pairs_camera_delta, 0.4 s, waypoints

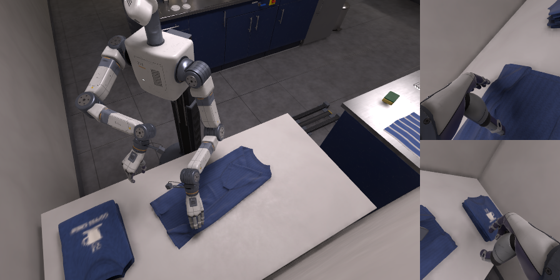R -325 162 1026, -5 64 77, -57 61 -55, 29, tips 15 16 124, 15 77 126, 7 43 74, -10 41 66, -21 39 60. L -86 370 1116, 1 63 78, -16 -77 62, 96, tips 14 14 122, 22 -104 125, 4 -105 125, -12 -106 122, -28 -101 104. Base. Camera 1183, 0 -59 -81

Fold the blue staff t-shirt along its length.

R: position x=+0 y=+0 z=+0 grip=+1 thumb thumb_x=+0 thumb_y=+0 thumb_z=+0 index index_x=+0 index_y=+0 index_z=+0 middle middle_x=+0 middle_y=+0 middle_z=-1 ring ring_x=+0 ring_y=+0 ring_z=+0 little little_x=+0 little_y=+0 little_z=+0 | L: position x=+0 y=+2 z=-2 rotation rx=+0.0 ry=-0.3 rz=-0.4 grip=-1 thumb thumb_x=+0 thumb_y=-6 thumb_z=+2 index index_x=+0 index_y=+3 index_z=+0 middle middle_x=+0 middle_y=+4 middle_z=+0 ring ring_x=+0 ring_y=+4 ring_z=+0 little little_x=+0 little_y=+0 little_z=+1 | base forward=+0 left=+0 turn_left=+0.0
